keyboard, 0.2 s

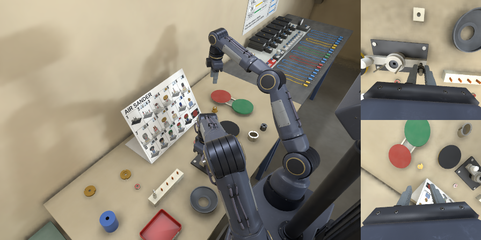R 166 728 1007, 0 100 0, 12 0 -99, 48. L 101 877 622, 1 100 0, -64 1 -77, 18. Base. Camera 969, -1 72 70, 100 1 0

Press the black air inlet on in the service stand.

L> d1 f4 s1 x9
